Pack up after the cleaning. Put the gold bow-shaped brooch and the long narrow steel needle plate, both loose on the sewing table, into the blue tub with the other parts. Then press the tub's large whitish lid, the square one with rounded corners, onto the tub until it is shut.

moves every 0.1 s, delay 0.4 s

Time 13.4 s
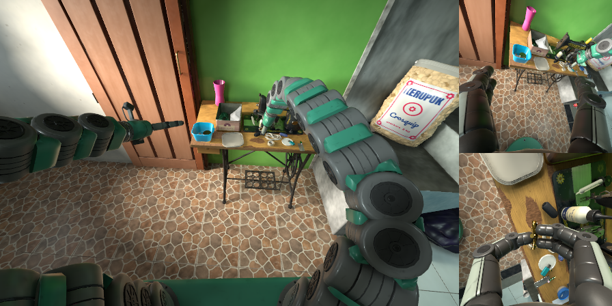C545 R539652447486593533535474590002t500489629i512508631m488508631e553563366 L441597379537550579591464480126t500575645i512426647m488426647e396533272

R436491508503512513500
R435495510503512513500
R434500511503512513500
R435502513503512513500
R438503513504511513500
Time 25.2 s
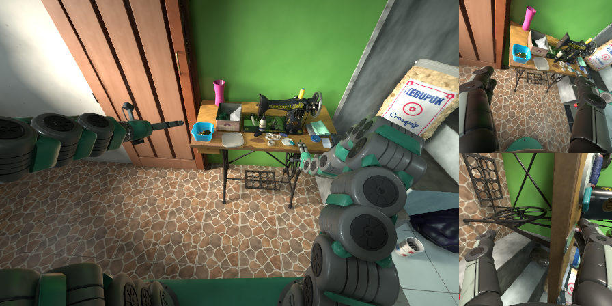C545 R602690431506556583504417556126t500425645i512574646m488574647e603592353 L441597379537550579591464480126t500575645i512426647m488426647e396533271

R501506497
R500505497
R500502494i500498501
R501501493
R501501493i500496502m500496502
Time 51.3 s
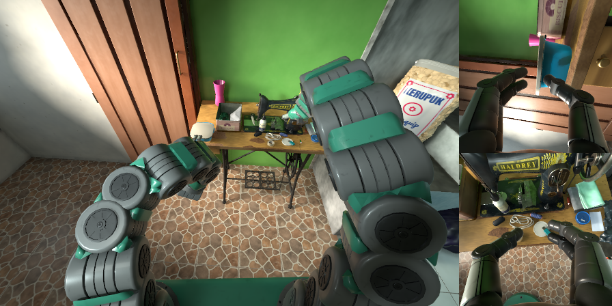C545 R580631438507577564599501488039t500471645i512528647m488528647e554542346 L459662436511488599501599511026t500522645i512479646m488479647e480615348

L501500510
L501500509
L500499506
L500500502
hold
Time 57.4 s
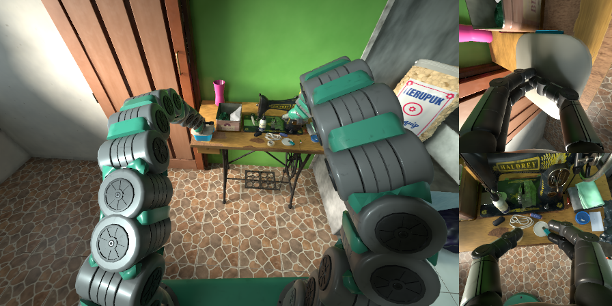C545 R579631438507577564599500488039t500471645i512528647m488528647e554542346 L461660462505572569495569428000t500498641i512494646m488494646e451568367

L492475480t500511503i500495500m500494500
L487476470t500514503i500491500m500491500
L483476462t500512503i500493500m500493500
L482477460t500508501i500494500m500494500
L483477462t500505500i500496500m500496500
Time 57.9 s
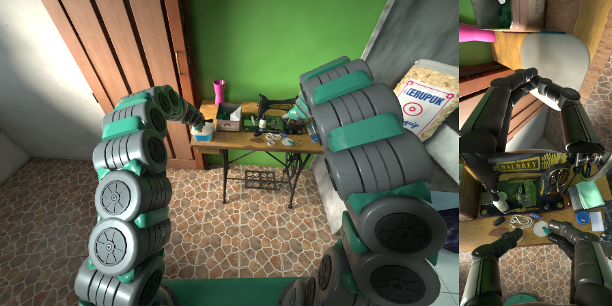C545 R579631438507577564599501488039t500471645i512528647m488528647e554542346 L460655460505573568495568427000t500500642i512496646m488496646e449564365

L485479463t500506500i500495500m500495500
R500500500 L486479467t500505500i500494500m500494500
L489484472t500506501i500493501m500494501
L492486480t500505500i500494500m500494500
L494491485t500509500i500490500m500490500
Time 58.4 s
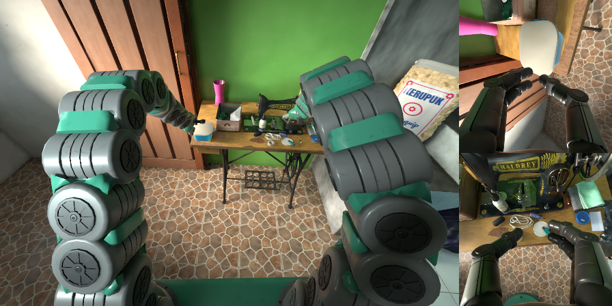C545 R579631438507577564599501488039t500471645i512528647m488528647e554542346 L451642440504572569495569428011t500515645i512487646m488487646e446544347

L496495491t500513500i500487500m500486500
L499497497t500516500i500483500m500483500
hold
L500499500i500492500
hold
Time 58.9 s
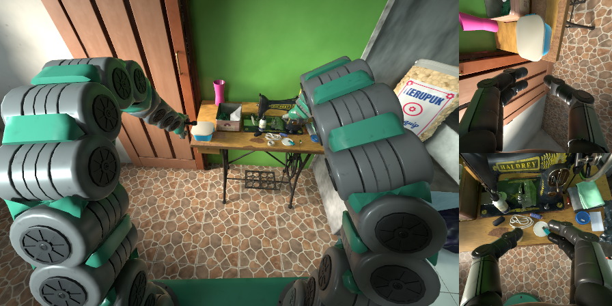C545 R580631438507577564599501488039t500471645i512528647m488528647e554542346 L446636428504573568495569427027t500523645i512479646m488479646e442538339

hold
hold
hold
hold
hold
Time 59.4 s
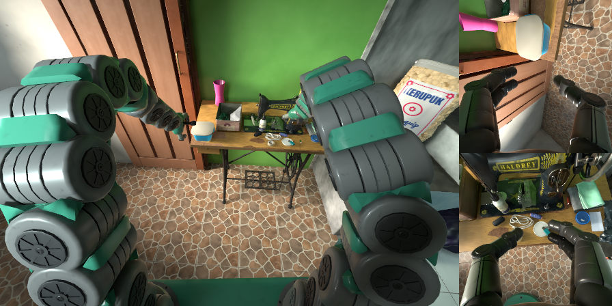C545 R580631438507577564599500488039t500471645i512528647m488528647e554542346 L446635427505573568495568427059t500538645i512462647m488462646e441537338

hold
hold
hold
hold
hold
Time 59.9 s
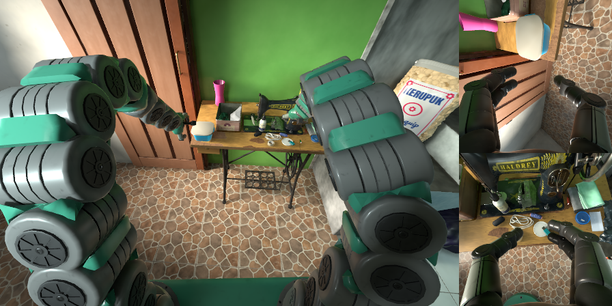C545 R580631438507577564599500488039t500471645i512528647m488528647e554542346 L446635427505573568495568427059t500539645i512462647m488462646e441537338

hold
hold
hold
hold
hold
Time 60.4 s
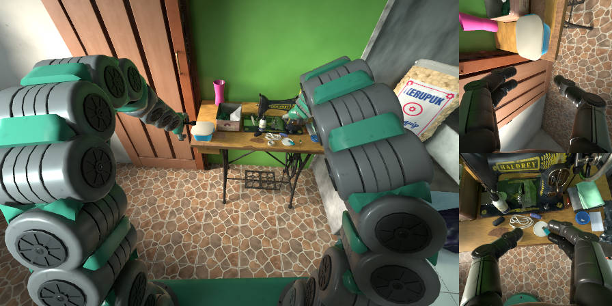C545 R580631438507577564599500488039t500471645i512528647m488528647e554542346 L446635427505573568495568427059t500539645i512462647m488462646e441537338

done
